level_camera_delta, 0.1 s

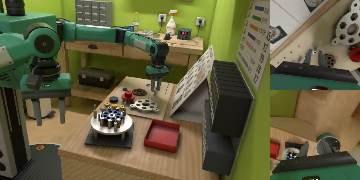R -203 321 502, 0 100 0, -96 0 -28, 46. L 135 456 1057, 0 100 0, -90 0 -44, 24. Camera 503, 2 41 91, 100 -6 0

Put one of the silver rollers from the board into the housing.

R500500500 L500500500500500500496
